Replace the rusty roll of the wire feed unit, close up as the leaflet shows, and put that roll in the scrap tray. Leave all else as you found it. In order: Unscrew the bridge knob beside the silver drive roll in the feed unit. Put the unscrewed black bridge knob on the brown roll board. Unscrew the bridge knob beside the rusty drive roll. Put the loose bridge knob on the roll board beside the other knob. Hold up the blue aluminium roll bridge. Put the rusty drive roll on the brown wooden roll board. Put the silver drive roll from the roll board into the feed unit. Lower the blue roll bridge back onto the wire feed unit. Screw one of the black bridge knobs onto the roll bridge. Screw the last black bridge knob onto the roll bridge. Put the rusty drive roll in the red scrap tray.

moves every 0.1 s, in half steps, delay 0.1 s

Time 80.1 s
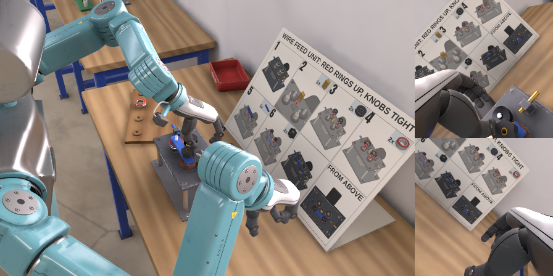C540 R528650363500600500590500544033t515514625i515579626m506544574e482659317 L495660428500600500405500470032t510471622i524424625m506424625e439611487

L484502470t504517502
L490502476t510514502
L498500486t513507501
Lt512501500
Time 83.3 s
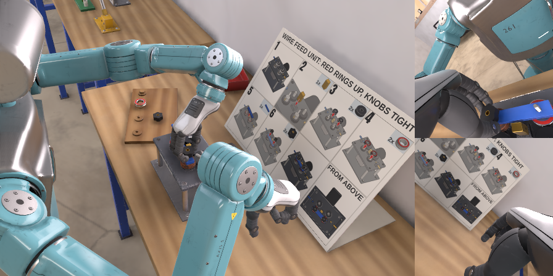C540 R528650363500600500590500544033t515514625i515579626m506544574e482659317 L488660422500600499561501579025t515474625i524434626m507435626e447629472

L501500502502492499500t503473490i498512496m499512494
L500496500502480499500
L500494500502456499500t502477493m500511496e488502559
L500494500502428499500t502481494i499509497m500510496
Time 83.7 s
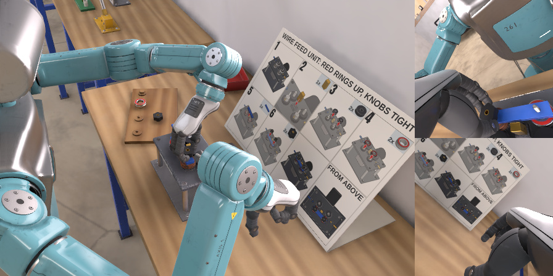C540 R528650363500600500590500544033t515514625i515579626m506544574e482659317 L488660422500600500547500588022t515472624i524435625m506436625e446630478

L500496500500406500500t502478493i498510497m500511496
L500496500499396498500t503475492i498512497m500512495e462490597
L500496500499394498500t503474491m500513495
L500496500497394499500
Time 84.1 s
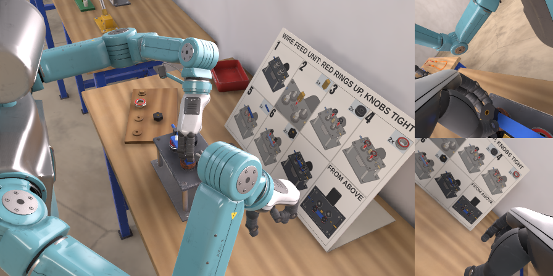C540 R528650363500600500590500544033t515514625i515579626m506544574e482659317 L488660422500600501486499599022t515472624i524435625m507435625e439628497

L500496500497396499500i498512496
L500498500498400501500e477436512
L500500500498400501500
L499500498500398500500
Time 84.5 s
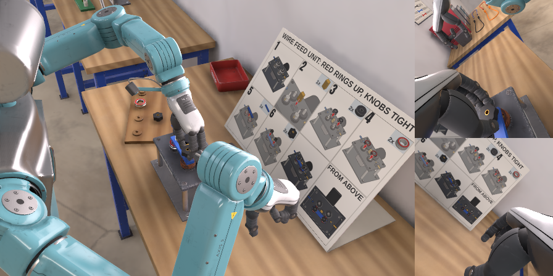C540 R528650363500600500590500544033t515514625i515579626m506544574e482659317 L488659422500600501422499563022t515472624i524435625m507435625e434615500

L499500498500394500500e508440442
L502498499499392498500
L502498499499390498500e517456410
L502500499500390500500
